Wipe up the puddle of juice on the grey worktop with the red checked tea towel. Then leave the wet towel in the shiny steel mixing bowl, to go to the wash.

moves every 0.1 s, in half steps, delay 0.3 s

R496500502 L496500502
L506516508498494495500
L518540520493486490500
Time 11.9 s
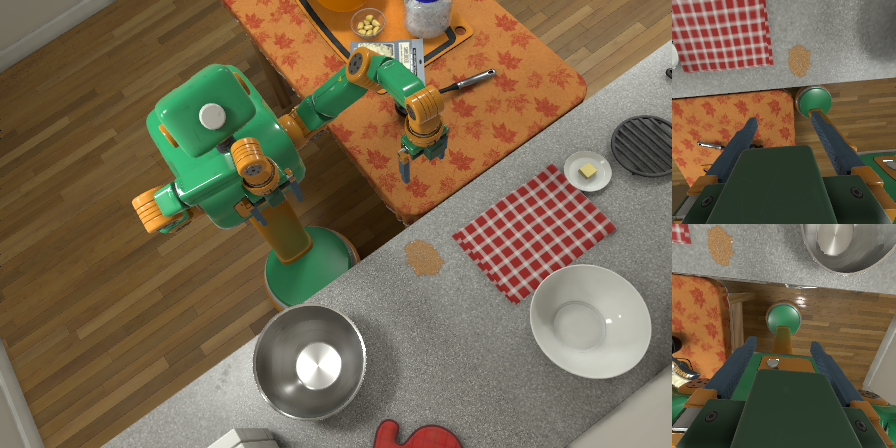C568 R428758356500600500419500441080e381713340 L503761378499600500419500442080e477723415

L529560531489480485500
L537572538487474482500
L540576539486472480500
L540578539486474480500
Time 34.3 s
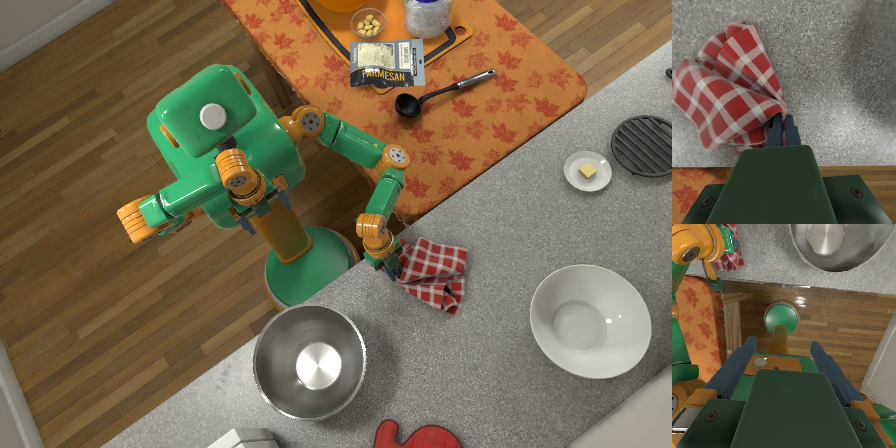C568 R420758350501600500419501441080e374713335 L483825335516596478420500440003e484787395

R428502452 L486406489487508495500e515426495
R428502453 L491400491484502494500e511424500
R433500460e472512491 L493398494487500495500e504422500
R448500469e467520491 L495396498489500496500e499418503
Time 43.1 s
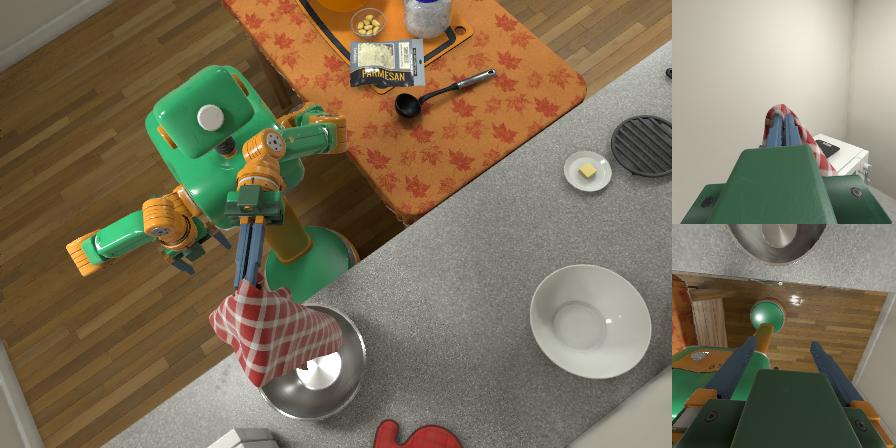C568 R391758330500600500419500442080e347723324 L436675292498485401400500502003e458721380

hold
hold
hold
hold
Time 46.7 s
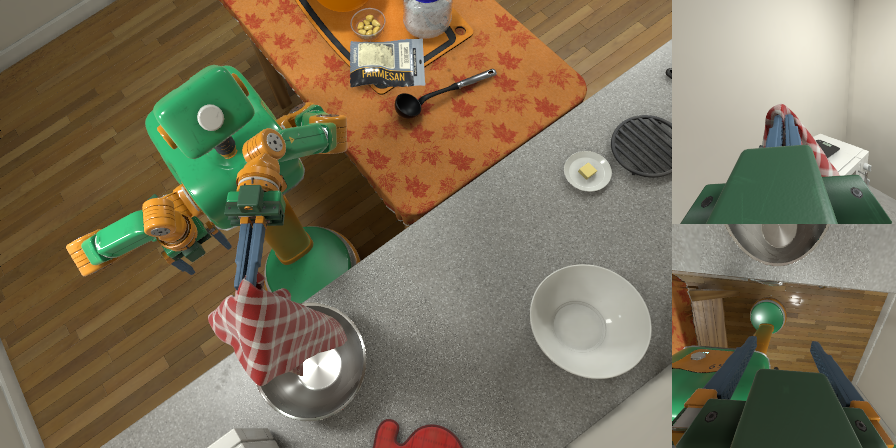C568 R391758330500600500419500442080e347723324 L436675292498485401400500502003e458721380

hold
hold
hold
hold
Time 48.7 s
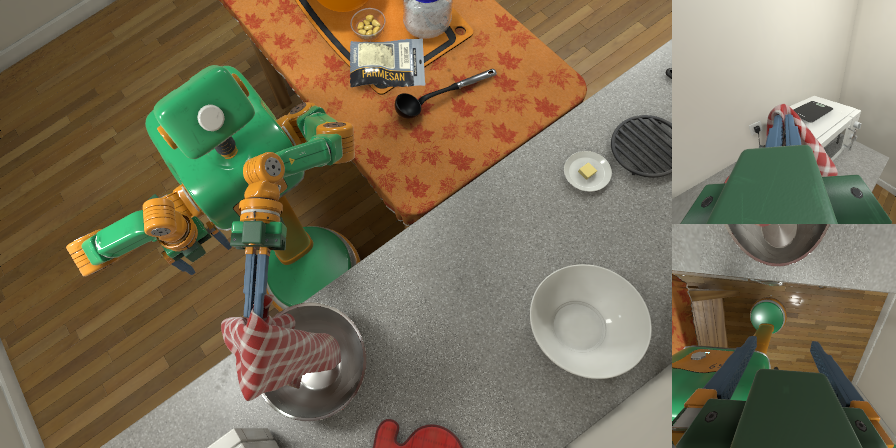C568 R391758330500600500419500442080e347723324 L432704287495517402400500505003e461725377

L510608502537498499500
L510608502537498499500
L511608504537498499500e496518482
L507608506537498499500
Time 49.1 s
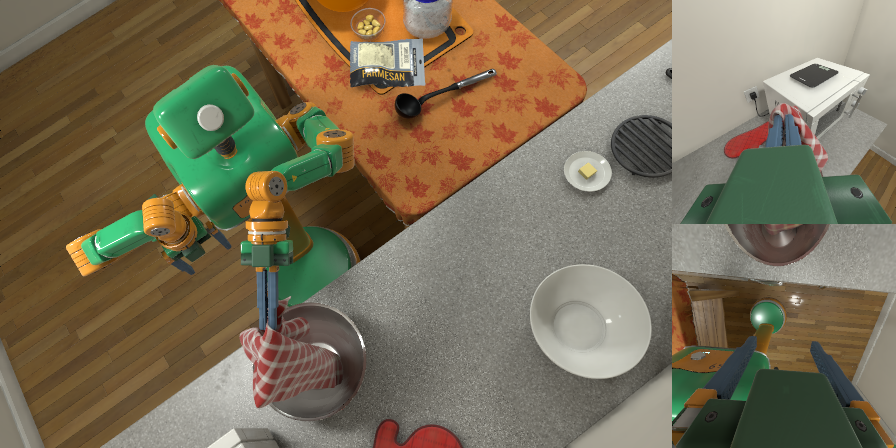C568 R391758330500600500419500442080e347723324 L433725286497543410400500503003e461728374

L507606506537498499500
L507600506532498499500
L504592505525498497500
L503586503517500499500
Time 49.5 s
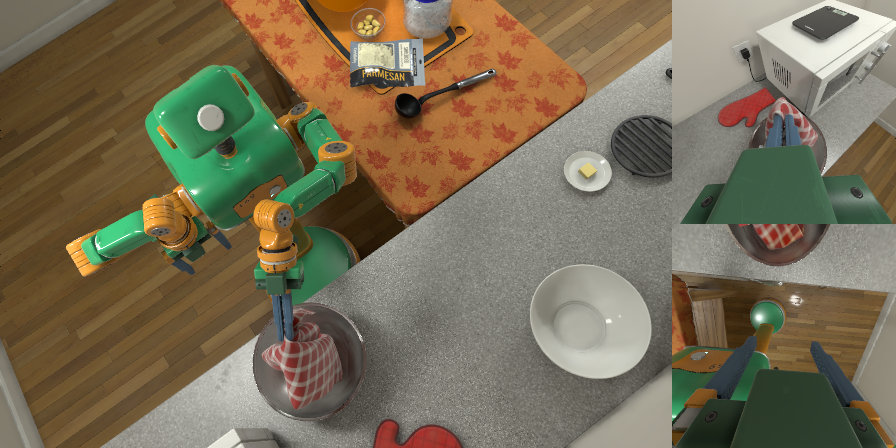C568 R391758330500600500419500442080e346723324 L435750286499566425400500502003e461734370

L503586503513500501500
L503584503511500500500
L501584502511500500500e502532490
L501582502511500500500
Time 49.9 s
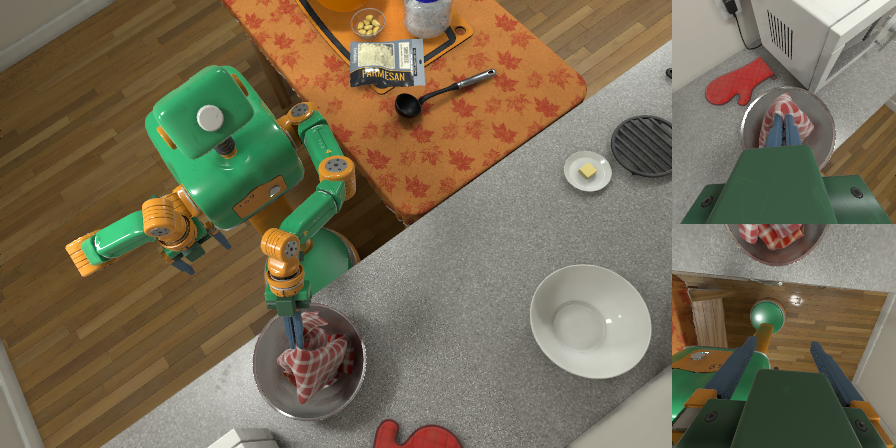C568 R391758330500600500419500442080e346723324 L436770286499578438400500501003e460741365

L501582502511500500500
L501584502511500500500
L501584502511500500500
L501578502511500500500
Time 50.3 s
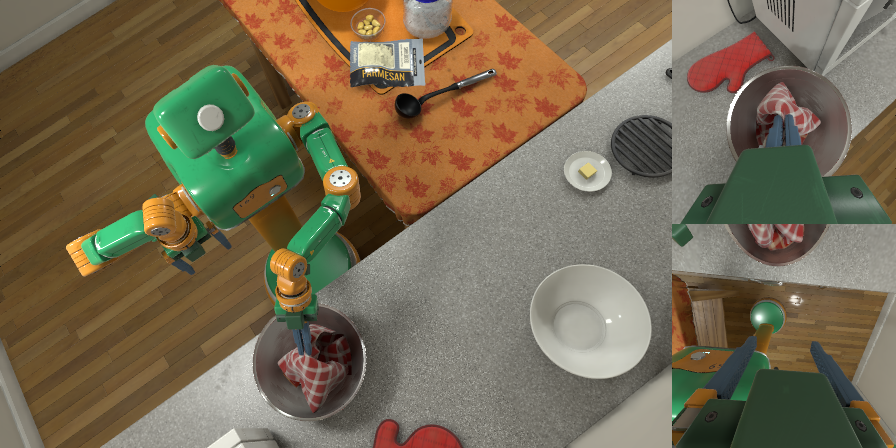C568 R391758330500600500419500442080e346723324 L436789285500583444400500501003e461749363

L502574504511500500500
L501562502509500500500
L501546502
L502522504502500499500
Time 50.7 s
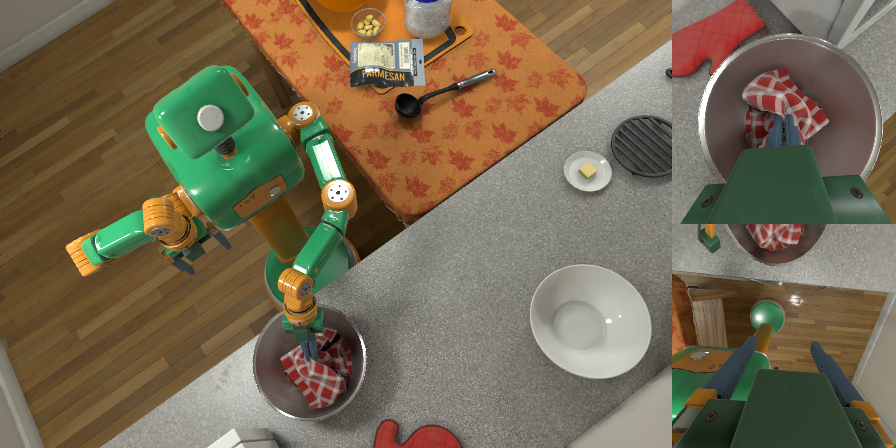C568 R391758330500600500419500442080e347723324 L436808284500588452400501501003e459758361

L501506506
hold
hold
hold
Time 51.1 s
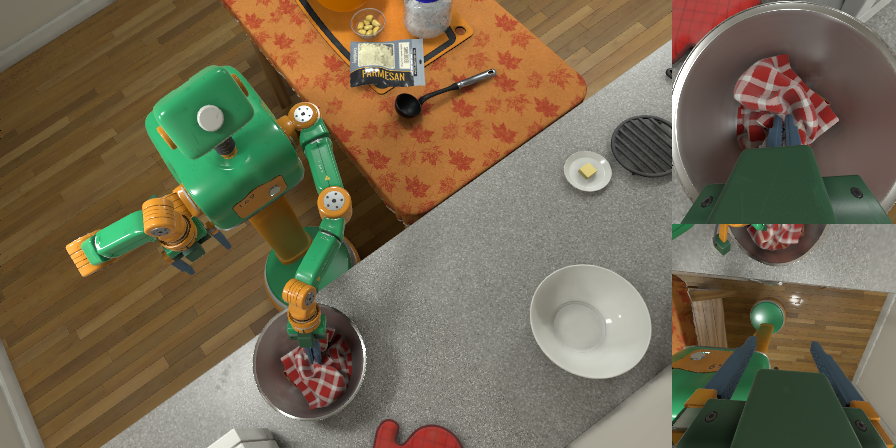C568 R391758330500600500419500442080e347723324 L436816284500589455400501501003e456763360

L501496502500500500532
L501496502500500500540
L500494504500500500540
L500490504500500500540
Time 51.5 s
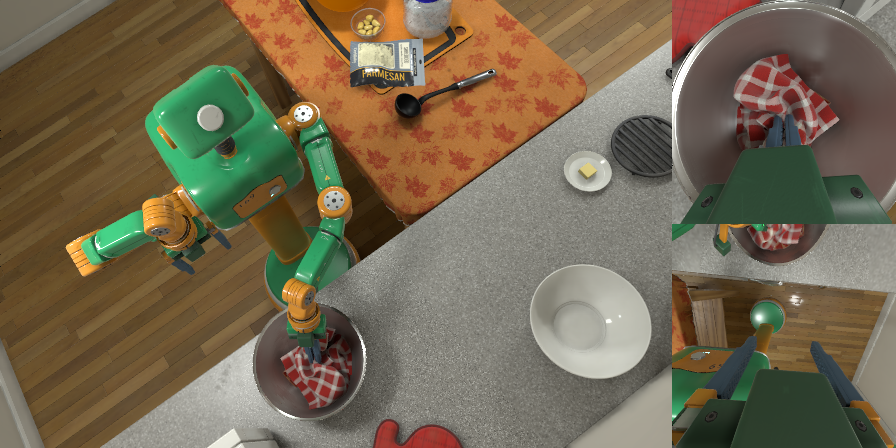C568 R391758330500600500419500442080e347723324 L436816284500589455400501501004e456763360

L501480506498500501526
L501464508
L500442511
L499424513e498452501
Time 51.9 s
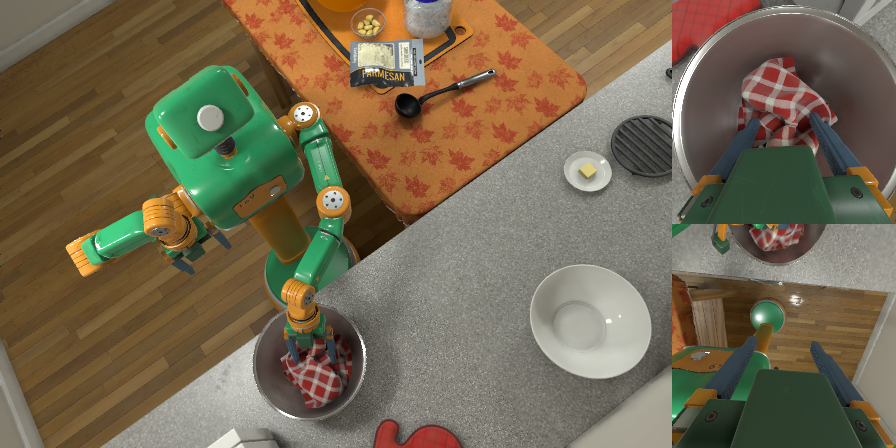C568 R391758330500600500419500442080e347723324 L436814284500589455400501501080e455763359

L498414521
L499410531
L500412544
L502420552
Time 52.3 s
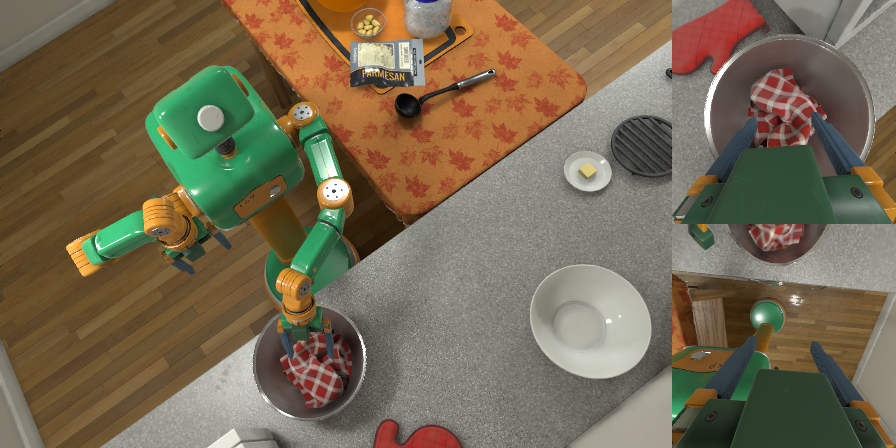C568 R391758330500600500419500442080e347723324 L437801286500589455400501501080e457756360

L502430558
L502438563
L501454555
L500468539
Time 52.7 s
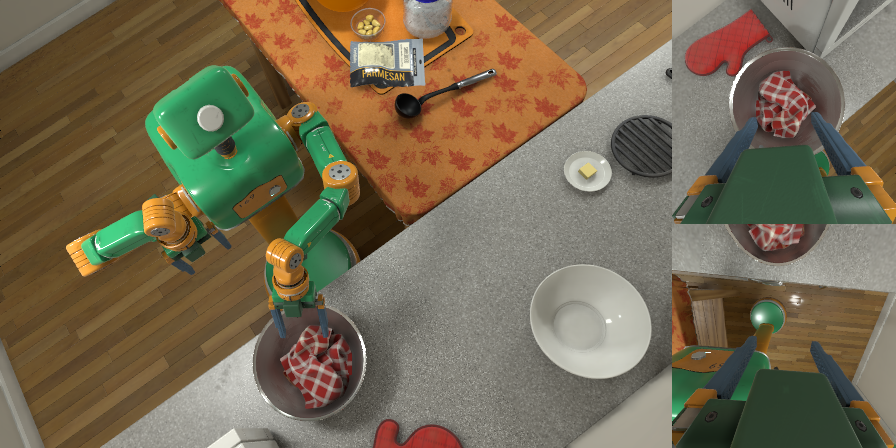C568 R391758330500600500419500442080e347723324 L437782295500589454400501501080e461745364

L501484522
L500496509
hold
hold
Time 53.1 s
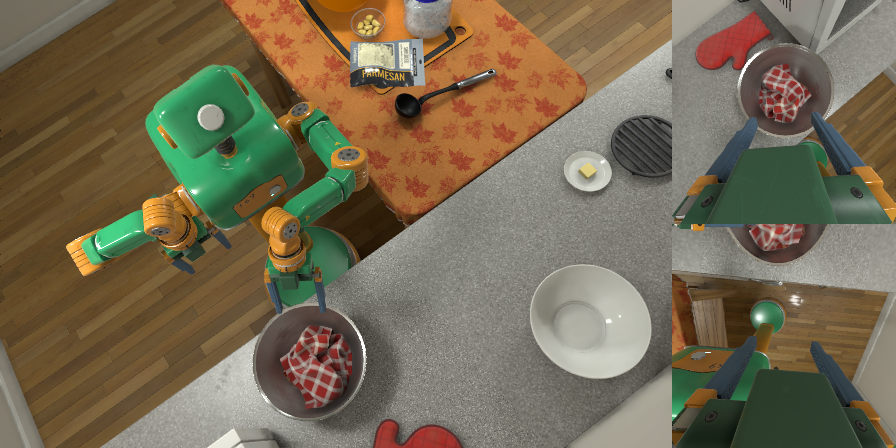C568 R391758330500600500419500442080e347723324 L437772305500589454400501501080e466740370

hold
hold
hold
hold
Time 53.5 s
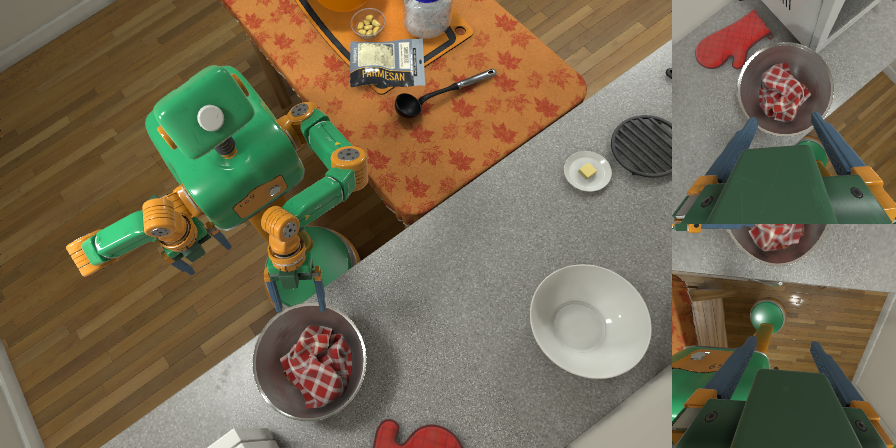C568 R391758330500600500419500442080e347723324 L437772305500589455400501501080e466740370

hold
hold
hold
hold
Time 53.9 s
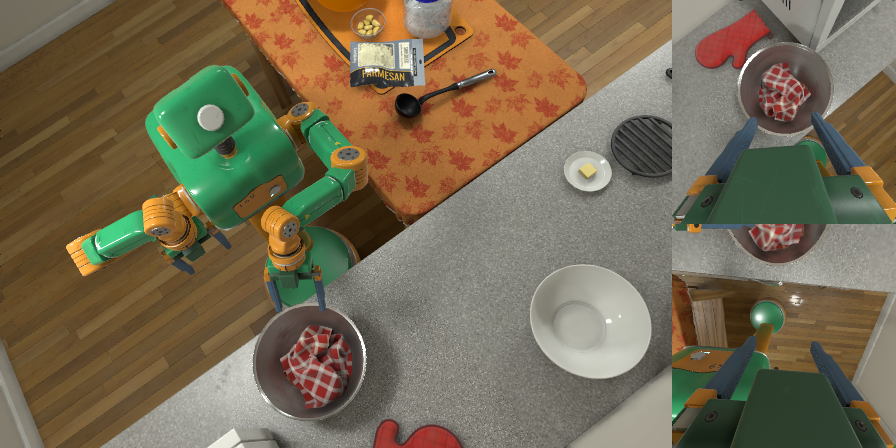C568 R391758330500600500419500442080e347723324 L437772305500589455400501501080e466740370

hold
hold
L502500504
hold
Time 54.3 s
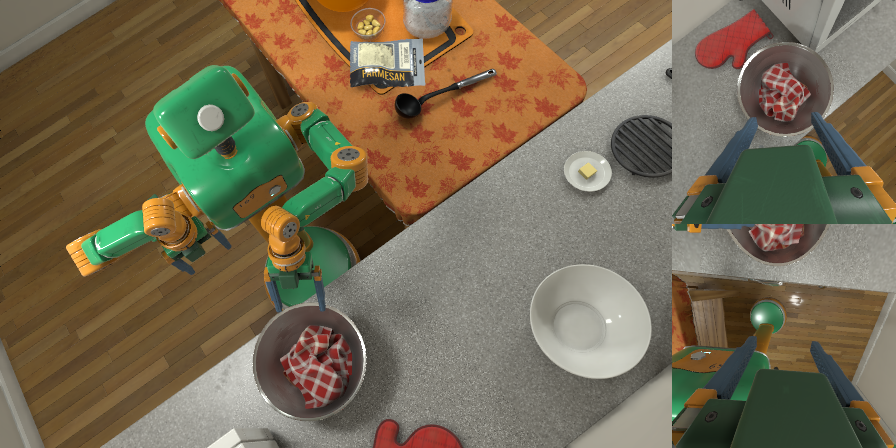C568 R391758330500600500419500442080e347723324 L437772305500589455400501501080e466740370

hold
hold
hold
hold
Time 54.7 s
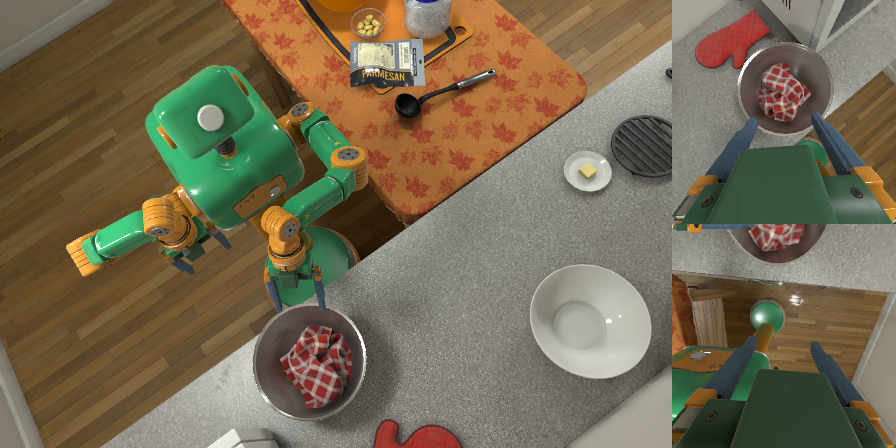C568 R391758330500600500419500442080e347723324 L437772305500589455400501501080e466740370

done
